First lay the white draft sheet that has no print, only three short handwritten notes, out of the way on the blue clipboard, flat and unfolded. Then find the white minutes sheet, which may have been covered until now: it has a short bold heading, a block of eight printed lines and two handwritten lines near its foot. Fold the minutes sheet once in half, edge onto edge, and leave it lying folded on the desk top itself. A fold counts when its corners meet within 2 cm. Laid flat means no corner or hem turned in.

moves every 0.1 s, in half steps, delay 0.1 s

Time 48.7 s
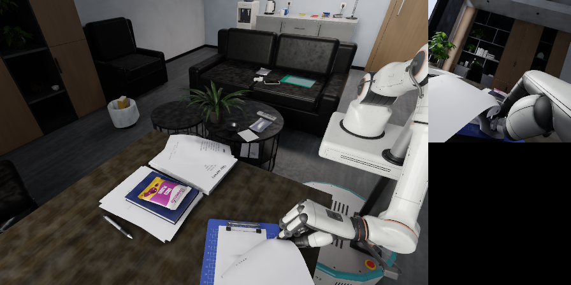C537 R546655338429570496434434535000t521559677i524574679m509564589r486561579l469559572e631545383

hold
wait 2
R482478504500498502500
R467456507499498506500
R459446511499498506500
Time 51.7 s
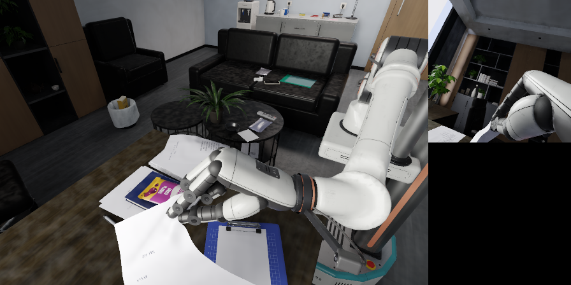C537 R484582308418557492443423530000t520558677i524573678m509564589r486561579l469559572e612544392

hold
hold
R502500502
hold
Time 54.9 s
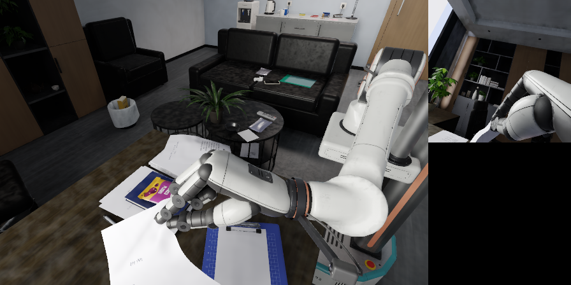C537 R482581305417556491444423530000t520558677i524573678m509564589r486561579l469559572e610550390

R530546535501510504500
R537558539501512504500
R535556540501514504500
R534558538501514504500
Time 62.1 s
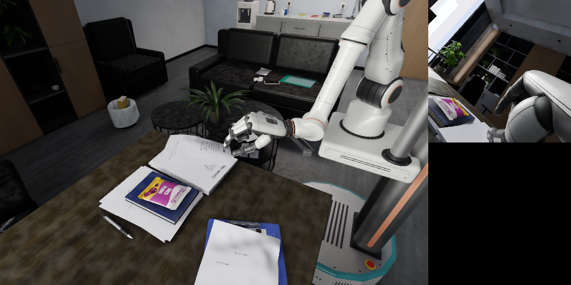C537 R513627413426567497433426498014t521541676i524591678m507562605r486557594l470555584e616512437

R458488601499494504500
R463490598499496504500m499500500
R479500588497494505500
R506520576491490508500m499500500
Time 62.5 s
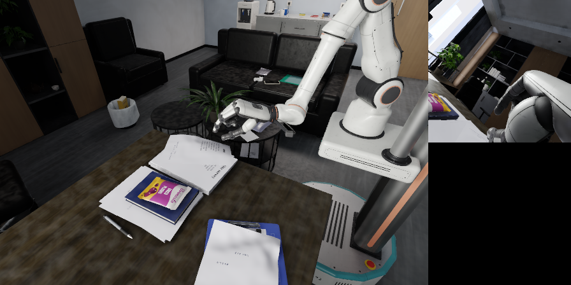C537 R504625434425565494435424495014t521541676i526592678m506562605r486557594l470555584e612512450

R531540563486488511500
R553554550482486512500m499500500
R566562541482484512500m499500500
R571568538480484514500i501500500
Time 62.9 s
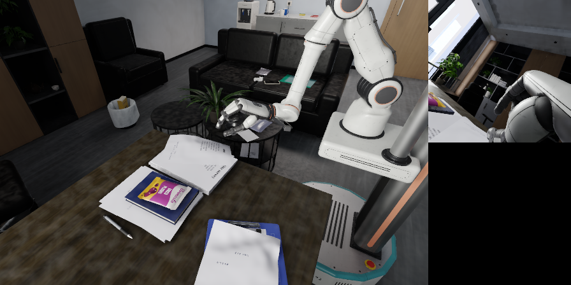C537 R508630447422560483439421496015t521541676i526592678m505562606r486557594l470555584e600520463

R564568534480484514500m498500500
R553566528482486512500
R538562517485488507500
R519556502i500501500m499500500
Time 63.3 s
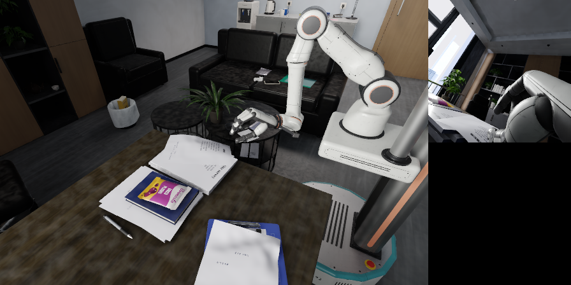C537 R523645454419548465448414501014t521541676i527591678m504562606r486557594l470555584e586541483

R504554491m498500500
R497552486i500501500
R498542488i500501500
R499520494i501501500m498500500
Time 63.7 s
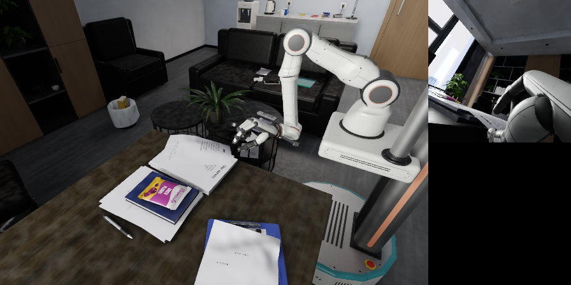C537 R525657453420546461450414503014t521541677i528591678m503562606r486557594l470555584e579555487

hold
hold
hold
hold
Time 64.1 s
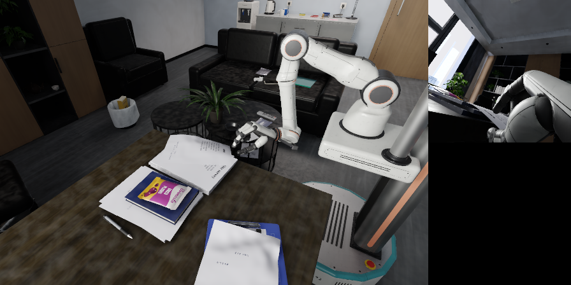C537 R524660453420546461450414502015t521541677i530592678m502562606r486557594l470555584e577558487

R504498499
hold
Rr499500500
hold
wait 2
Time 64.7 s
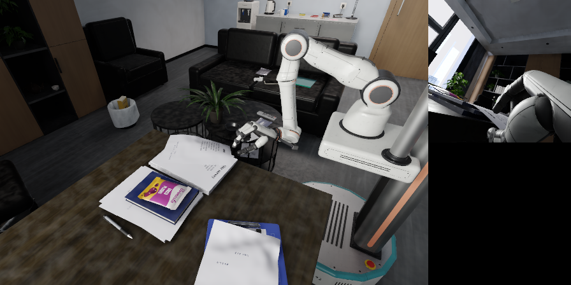C537 R525660452420546461449414502015t521541677i530592678m501562605r485557594l470555585e577558487

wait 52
R493498495
R486498491500500502500
R481500488
R483500489
R483500489
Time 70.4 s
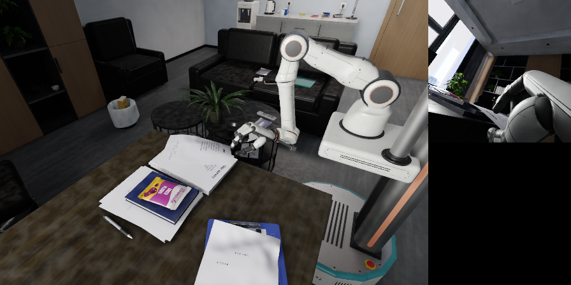C537 R522660451420545461450413502015t521541677i530592678m501562605r485557594l470555585e576558484

R483498487
R481498490500502500500
R484498491
R492500493
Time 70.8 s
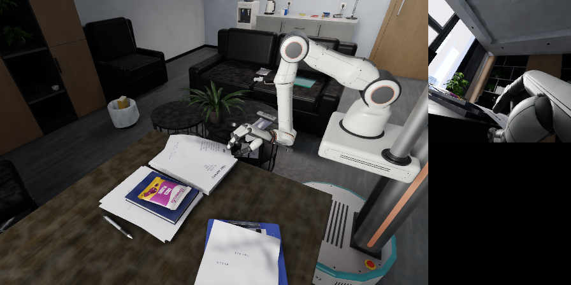C537 R517660448420545462450413502015t521541677i530592678m501562605r485557594l470555585e575558480

hold
R502498500
R502496500500500502500
hold
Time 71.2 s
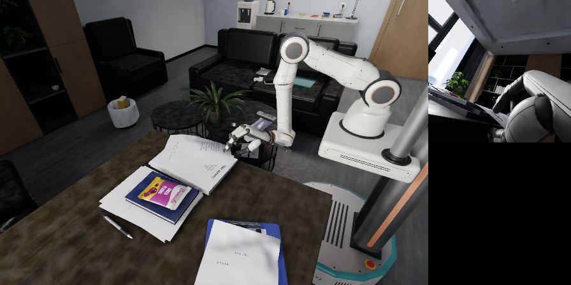C537 R516660447419545462450413503015t521541677i530592678m501562605r485557594l470555585e574558478

R502498502
hold
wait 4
R502494500t500503500i499504500
R502490500t500505500i499502500
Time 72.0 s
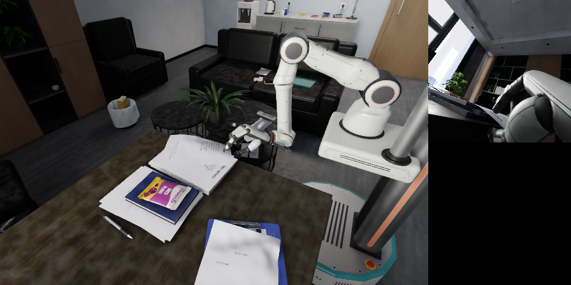C537 R516660448419545462450413502015t521541677i530592678m501562605r485557594l470555585e574559478

R502486502i499502500
R502488502t500504500i499502500
R502488502t500504500
R502486500t500504500i497502500m501500500
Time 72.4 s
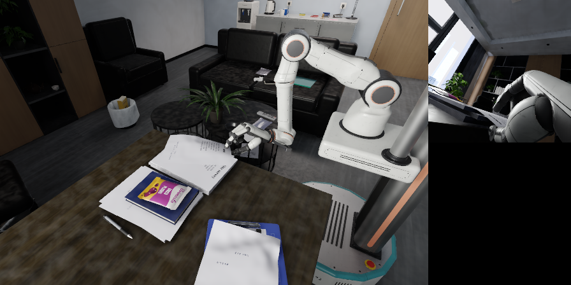C537 R516658448419545462450413502011t521546677i530596678m501562605r485557594l470555585e575556478

R502486500t500504500i496506500m502500500
R502488500t500504500i496506500m503500500r501500500
R502488502498500498500i496505500m503500500
R502488502t500503500i497504500m503501500
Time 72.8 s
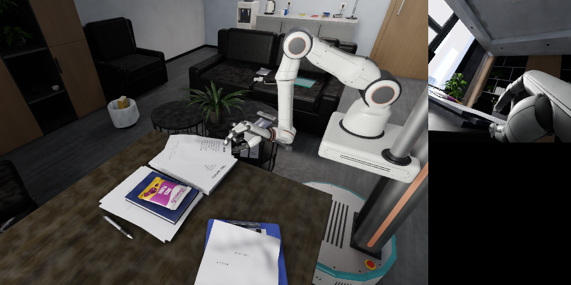C537 R516656448419545462450413503009t521551677i527603678m504561605r486557594l470555585e576554478

R502492500500500500500t500503500i497503500
R502496500t500503500i498502500
Rt500503500i499502500m501500501
Rt500503500i499501500
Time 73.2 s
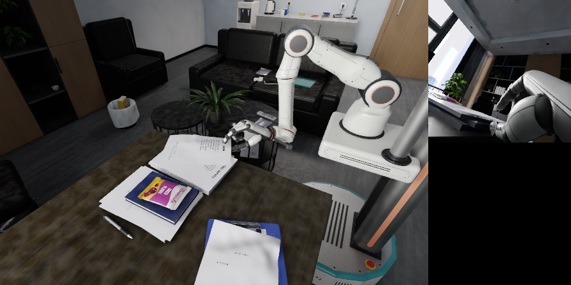C537 R516654448420546462450414503008t522555677i523607678m507562605r486557594l470555585e577552478

Rt500503500i499501500
Rt500503500i499501500m501500500
Rt500503500i499501500
Ri499501500m501500500
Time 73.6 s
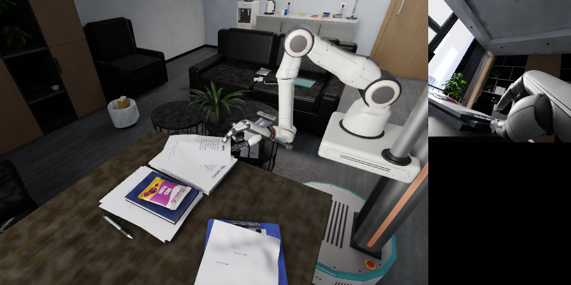C537 R516654448419546462450414503005t522558677i522608678m508562606r486557594l470555585e577552478

Rt499503500
Rt499503500
hold
Rt500499500i500499500
Rt501507497i500490499m500500498r500500498l500500499
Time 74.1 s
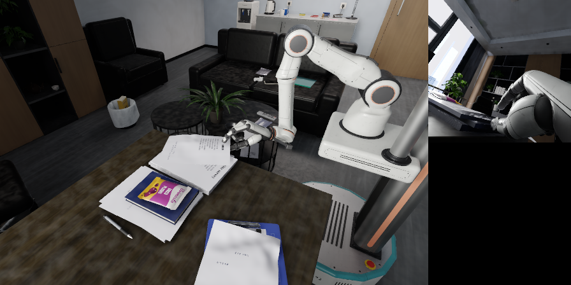C537 R516654448420546462450414503002t521562677i522609678m508562606r486557594l470555585e577552478

Rt500501500i499498500m501500500r499500500l501500500
Rt500501500i500496500r499500500
Ri500497500m500500501r500500501l500500501
Ri500496500
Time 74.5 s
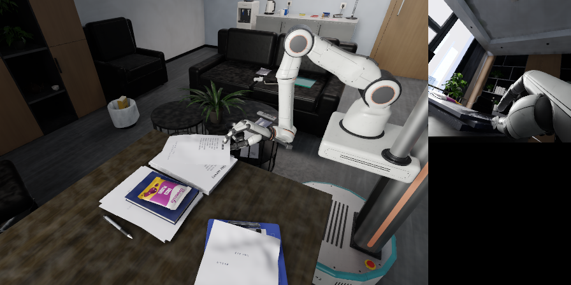C537 R516654448419546462450414503000t521564676i521605678m509562605r485557594l470555584e577552478

Ri500496500
Ri500496500
hold
Ri500496500
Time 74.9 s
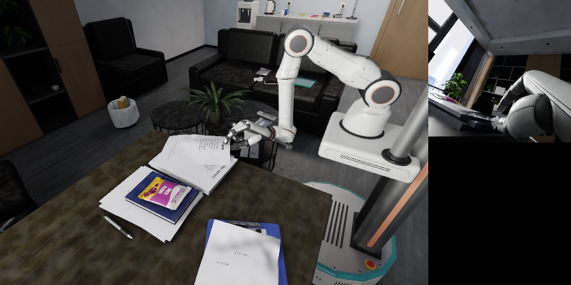C537 R516654448420546462450414503000t521564676i522599678m509562605r486557594l469555585e577552478

Ri500496500
Rt500497500
Ri499496500
Ri499496500
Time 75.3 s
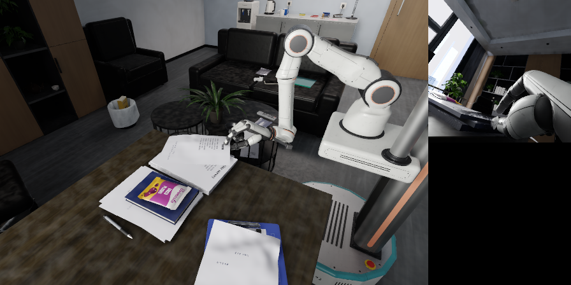C537 R516654448419546462450414503000t521562676i522596678m509562605r486557594l469555585e577552478

Rt500497500i500496500
Ri500495500
Rt500497500i500495500
Rt500497501i500495500
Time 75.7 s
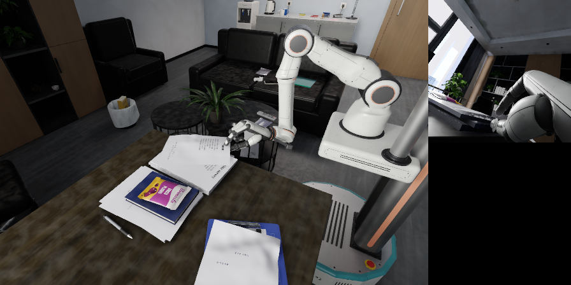C537 R516654448419545462450414503000t521559676i522591678m509562605r486557594l469555585e577552478

Ri500495500
Rt500498500i500495500
Ri500495500
Ri501495500
